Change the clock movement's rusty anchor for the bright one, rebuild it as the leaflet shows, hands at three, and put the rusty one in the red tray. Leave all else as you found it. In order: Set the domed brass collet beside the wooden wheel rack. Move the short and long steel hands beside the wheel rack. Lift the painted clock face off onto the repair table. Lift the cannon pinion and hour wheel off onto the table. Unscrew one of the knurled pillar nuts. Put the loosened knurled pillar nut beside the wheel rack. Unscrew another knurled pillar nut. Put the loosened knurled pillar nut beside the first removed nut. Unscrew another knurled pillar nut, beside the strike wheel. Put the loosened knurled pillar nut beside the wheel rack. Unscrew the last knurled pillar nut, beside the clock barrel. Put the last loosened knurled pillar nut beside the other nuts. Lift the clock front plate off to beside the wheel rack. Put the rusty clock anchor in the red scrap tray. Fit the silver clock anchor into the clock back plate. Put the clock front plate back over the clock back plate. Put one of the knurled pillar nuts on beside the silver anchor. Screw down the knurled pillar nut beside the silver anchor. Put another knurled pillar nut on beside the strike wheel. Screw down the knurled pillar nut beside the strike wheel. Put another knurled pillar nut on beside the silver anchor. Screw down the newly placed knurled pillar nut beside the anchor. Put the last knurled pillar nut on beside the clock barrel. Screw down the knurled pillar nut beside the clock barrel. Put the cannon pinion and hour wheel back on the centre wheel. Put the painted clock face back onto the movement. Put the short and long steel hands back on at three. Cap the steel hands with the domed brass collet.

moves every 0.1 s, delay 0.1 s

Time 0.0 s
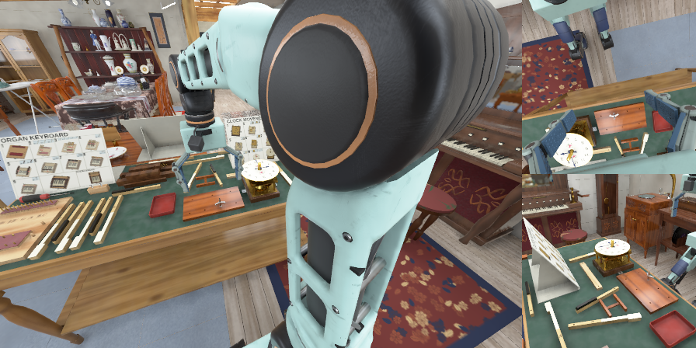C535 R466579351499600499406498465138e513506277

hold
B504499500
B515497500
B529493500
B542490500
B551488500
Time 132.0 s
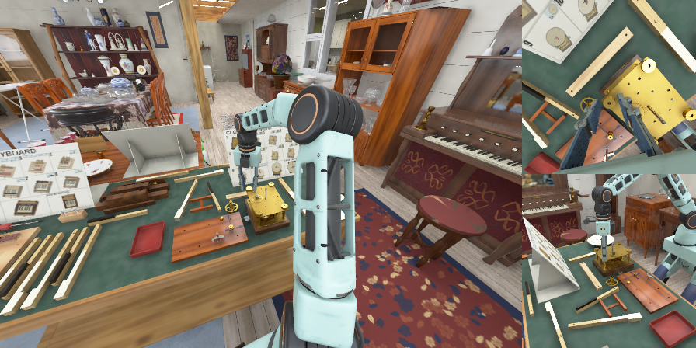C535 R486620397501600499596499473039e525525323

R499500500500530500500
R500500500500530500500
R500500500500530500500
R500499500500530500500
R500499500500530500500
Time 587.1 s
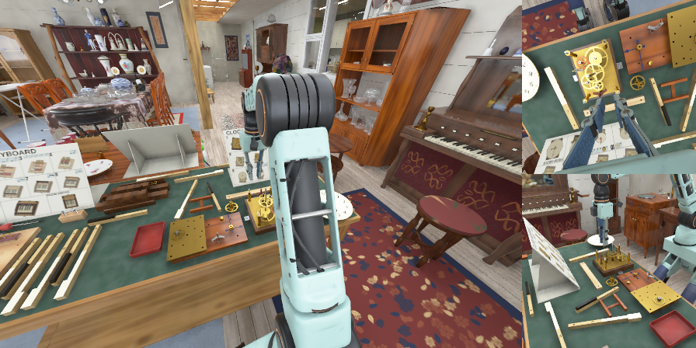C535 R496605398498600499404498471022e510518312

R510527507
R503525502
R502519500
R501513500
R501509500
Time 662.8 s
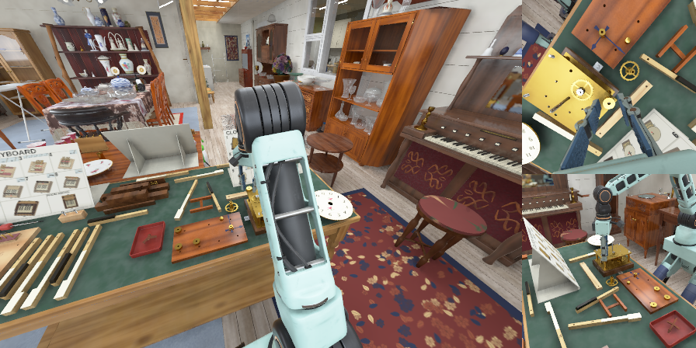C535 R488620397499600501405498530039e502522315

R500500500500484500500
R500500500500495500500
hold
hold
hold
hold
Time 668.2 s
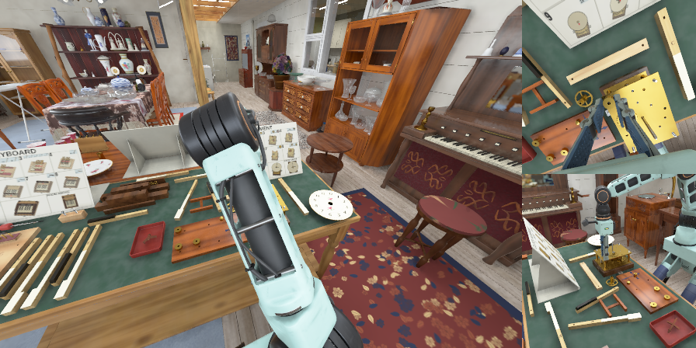C535 R486620397502600500600498506025e484527312

hold
hold
R500500500500500500514
hold
hold
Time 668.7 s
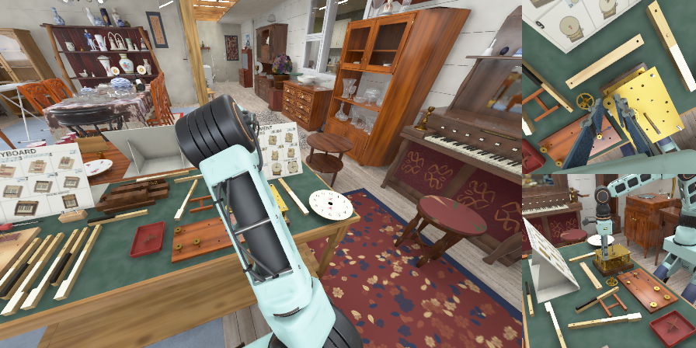C535 R486620397502600500600498501028e483527312

hold
hold
hold
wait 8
R500500500500497500500
R500500500500486500500
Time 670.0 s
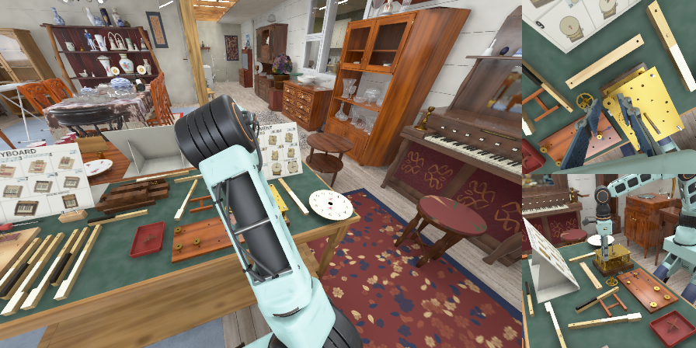C535 R486620397502600500600498501039e483527312

R500500500500475500500
R500500500500471500500
R500500500500469500500
R500499500500470500500
R501500500500470500500
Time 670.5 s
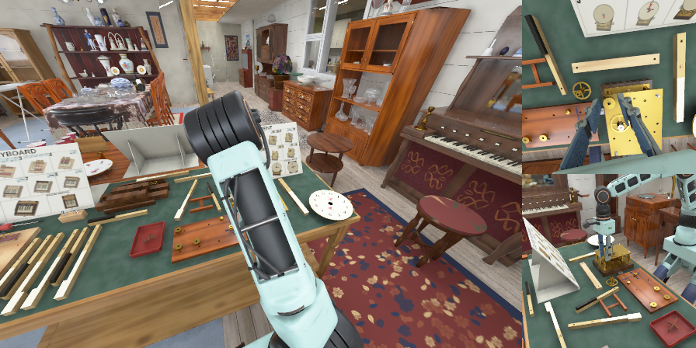C535 R486620396502600501587498549039e487526313

R500500500500470500500
R500500500500470500500
R500500500500470500500
R500500500500470501500
R500500500500470501500
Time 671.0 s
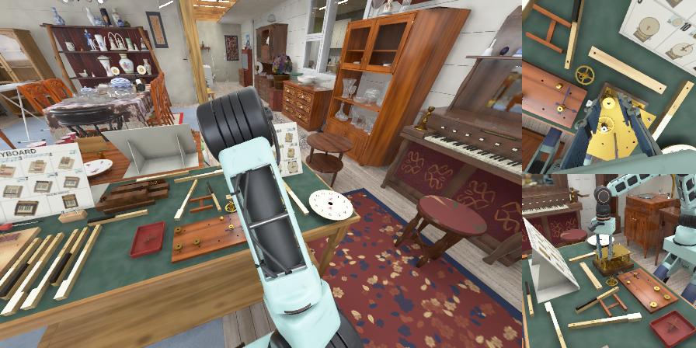C535 R486620396501600502546498589039e491524313

R500500500500471500500
R499500500500470500500
R500499500500470500500
R500499500500470500500
R500500500500470500500
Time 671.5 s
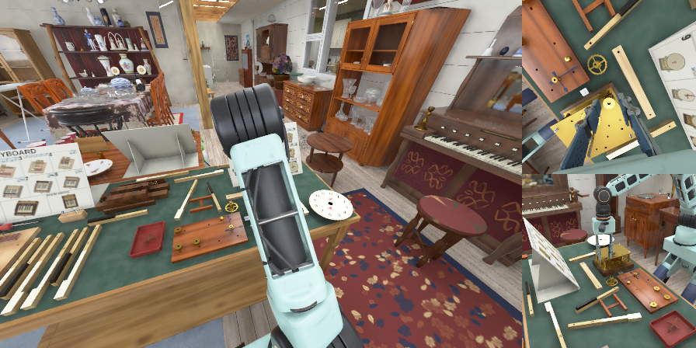C535 R487620396500600502496498600039e495523314

R500501500500470500500
R501500500500470500500
R500500500500470500500
R500500500500470500500
R499500500500470500500
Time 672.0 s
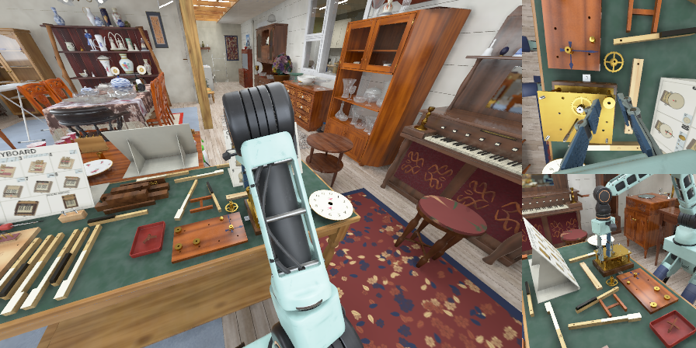C535 R487620396499600501442498581039e498522315

R500500500500470500500
R500500500500470500500
R500500500500470500500
R500500500500470500500
R500500500500470500500
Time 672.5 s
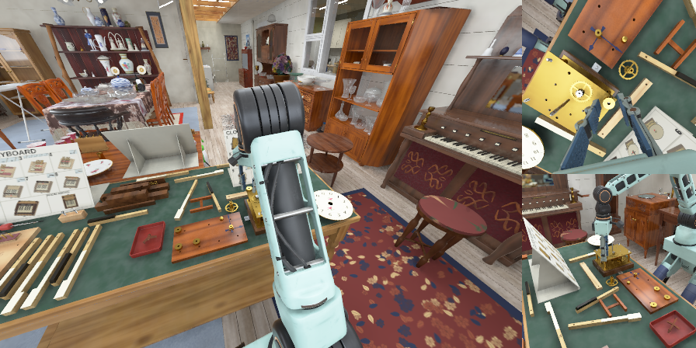C535 R488620397498600501405498530039e502522315

R501500500500473500500
R500500500500484500500
hold
hold
hold
hold
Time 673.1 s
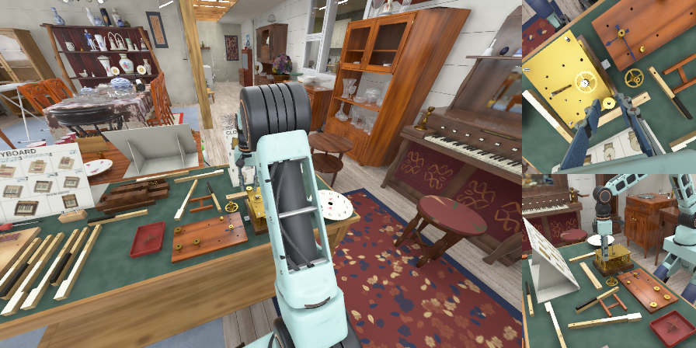C535 R488620397498600500400498499039e504522316

hold
hold
R500500500500500500461
hold
hold
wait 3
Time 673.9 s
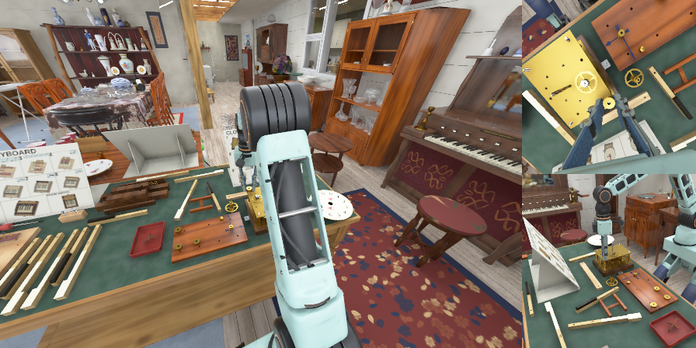C535 R488620397498600500400498499025e504522316

hold
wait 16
R500500500500504500500
R500500500500518500500
R500500500500532500500
R500500500500538500500
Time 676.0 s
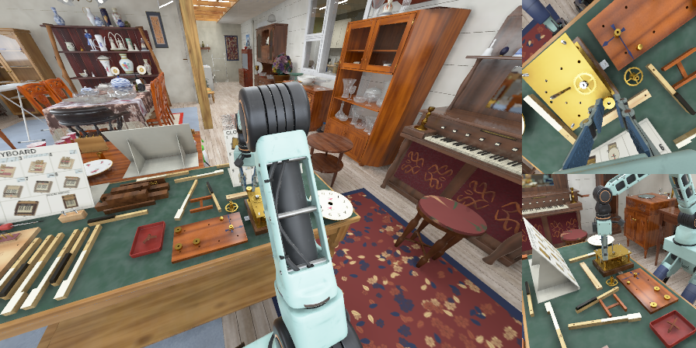C535 R488620397498600500400498506025e503522316

R500500500500539500500
R500500500500538500500
R500500500500539500500
R500500500500539500500
R500500500500539500500
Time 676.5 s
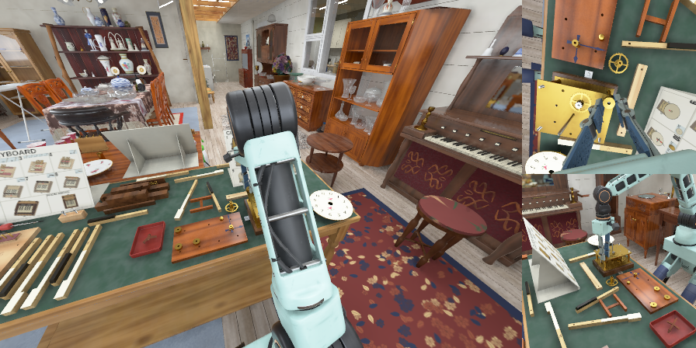C535 R487620396499600501429498570025e499522315

R500500500500539500500
R500500500500538500500
R500500500500538500500
R500500500500539500500
R500500500500539500500
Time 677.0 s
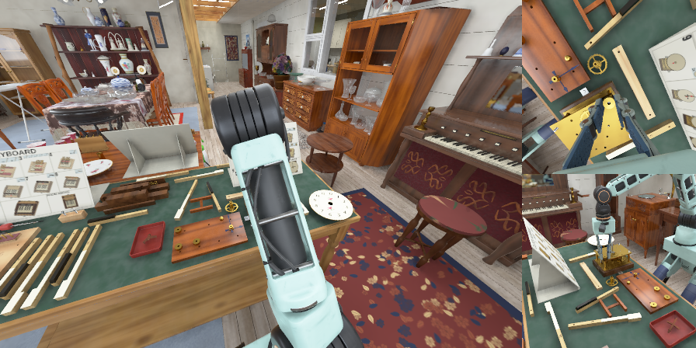C535 R487620396500600502503498600025e495523314

R500500500500539500500
R500500500500540500500
R500500500500539500500
R500500500500538500500
R500500500500539500500
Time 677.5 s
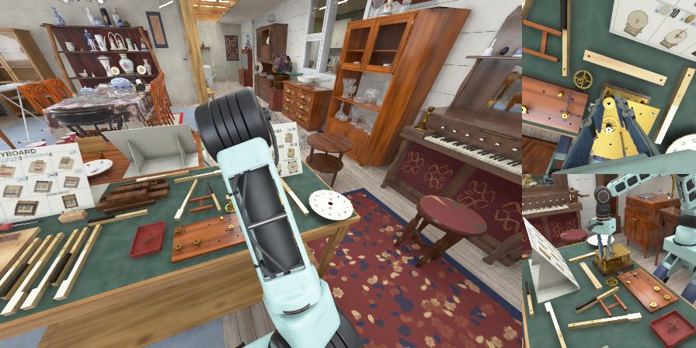C535 R486620396501600501570498571025e490524313

R500500500500539500500
R500500500500539500500
R500500500500535500500
R500500500500521500500
R500500500500507500500
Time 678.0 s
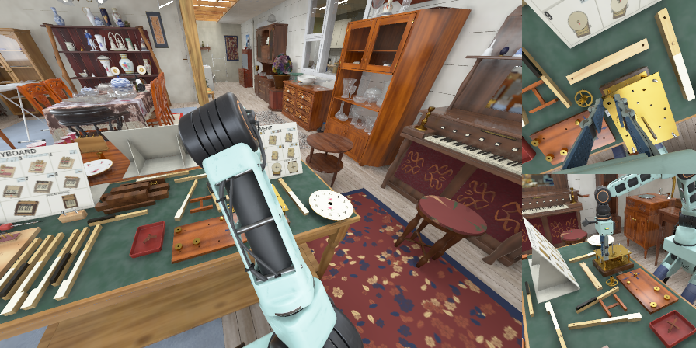C535 R486620397502600500599498513025e484527312

hold
hold
R500500500500500500515
R500500500500500500514
hold
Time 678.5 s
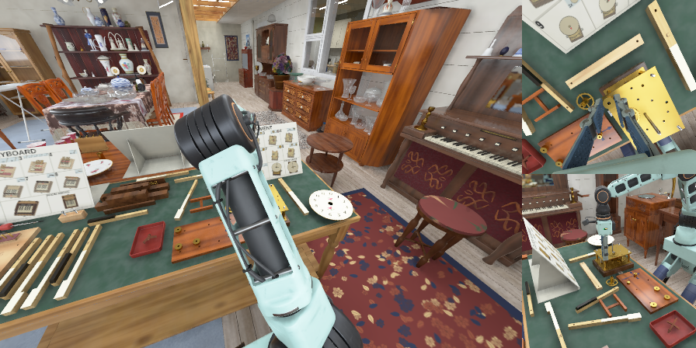C535 R486620397502600500600498500028e483527312

hold
hold
hold
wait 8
R500500500500497500500
R500500500500486500500
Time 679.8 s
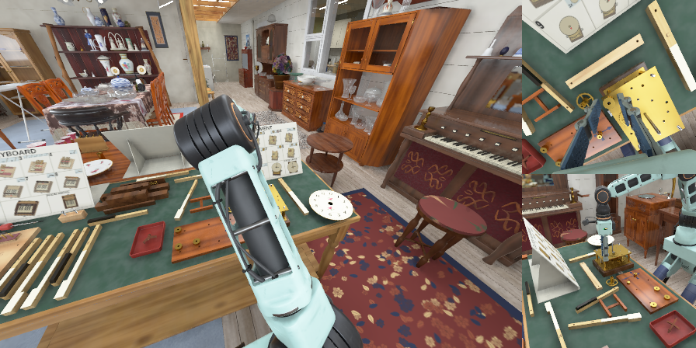C535 R486620397502600500600498501039e483527312

R500500500500475500500
R500500500500471500500
R500500500500469500500
R500499500500470500500
R500500500500470500500
